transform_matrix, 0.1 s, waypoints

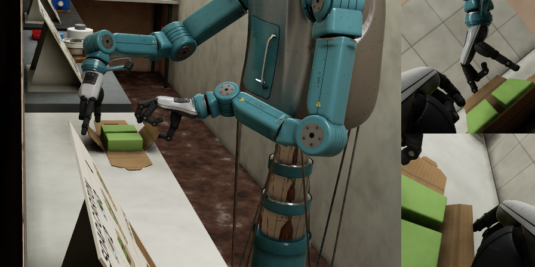R 559 -55 44, 0 0 -100, 41 91 0, 72, tips 15 -12 123, 16 105 124, 6 44 74. L 422 23 51, 55 -17 -82, -82 10 -57, 33, tips 16 -13 110, 15 -80 110, 6 -43 75. Camera 749 1558 549, -28 -91 -30, -96 27 8
right matrix: -0.911 0.413 0.000 0.559 0.413 0.911 -0.003 -0.055 -0.002 -0.003 -1.000 0.044; gripper: 0.072; thumb: 0.015 -0.012 0.123; index: 0.016 0.105 0.124; middle: 0.006 0.044 0.074
left matrix: -0.176 -0.816 0.551 0.422 -0.981 0.098 -0.168 0.023 0.083 -0.570 -0.817 0.051; gripper: 0.033; thumb: 0.016 -0.013 0.110; index: 0.015 -0.080 0.110; middle: 0.006 -0.043 0.075

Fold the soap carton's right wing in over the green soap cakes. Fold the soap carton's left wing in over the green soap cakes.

right matrix: -0.905 0.426 -0.005 0.528 0.426 0.905 -0.003 -0.056 0.003 -0.005 -1.000 0.059; thumb: 0.016 -0.013 0.123; index: 0.015 0.105 0.124; middle: 0.006 0.044 0.075
left matrix: -0.007 -0.841 0.541 0.444 -0.997 -0.039 -0.073 0.027 0.082 -0.540 -0.838 0.066; thumb: 0.015 -0.014 0.109
